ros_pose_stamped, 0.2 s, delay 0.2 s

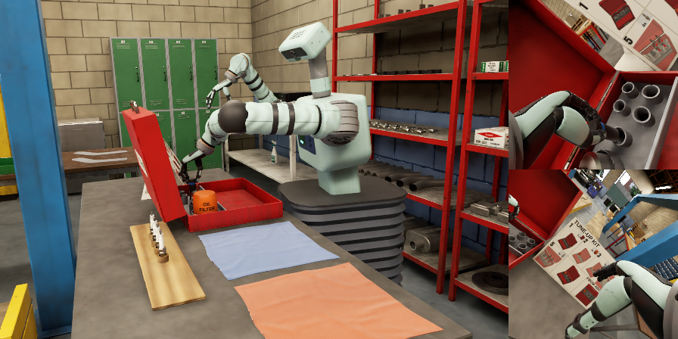R 348 -440 336, 0 0 -100, 100 0 0, 81, tips 13 -10 103, 18 89 104, 3 90 105. L 496 -61 109, 1 -1 -100, -98 18 -1, 15, tips 12 -24 104, 18 -49 105, 3 -54 105. Base. Camera 518 1314 448, -17 -96 -22, -98 18 -3
right_pose: {position: {x: 0.3483, y: -0.4396, z: 0.3356}, orientation: {x: -0.707, y: -0.707, z: -0.001, w: 0.002}}
right_gripper: {position: 0.0806}
right_thumb: {thumb_x: 0.0126, thumb_y: -0.0103, thumb_z: 0.1033}
right_index: {index_x: 0.0178, index_y: 0.0890, index_z: 0.1043}
right_middle: {middle_x: 0.0034, middle_y: 0.0895, middle_z: 0.1053}
left_pose: {position: {x: 0.4962, y: -0.0610, z: 0.1087}, orientation: {x: -0.639, y: 0.769, z: -0.006, w: 0.001}}
left_gripper: {position: 0.0145}
left_thumb: {thumb_x: 0.0123, thumb_y: -0.0244, thumb_z: 0.1040}
left_index: {index_x: 0.0181, index_y: -0.0490, index_z: 0.1049}
left_middle: {middle_x: 0.0032, middle_y: -0.0541, middle_z: 0.1054}
base: {forward: 0.0000, left: 0.0000, turn_left: 0.000}

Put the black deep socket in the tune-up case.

right_pose: {position: {x: 0.3483, y: -0.4399, z: 0.3354}, orientation: {x: -0.707, y: -0.707, z: -0.001, w: 0.002}}
left_pose: {position: {x: 0.4952, y: -0.0646, z: 0.0987}, orientation: {x: -0.639, y: 0.769, z: 0.000, w: 0.019}}
left_gripper: {position: 0.0002}
left_thumb: {thumb_x: 0.0143, thumb_y: -0.0364, thumb_z: 0.1000}
left_index: {index_x: 0.0168, index_y: -0.0425, index_z: 0.1024}
left_middle: {middle_x: 0.0042, middle_y: -0.0461, middle_z: 0.1024}
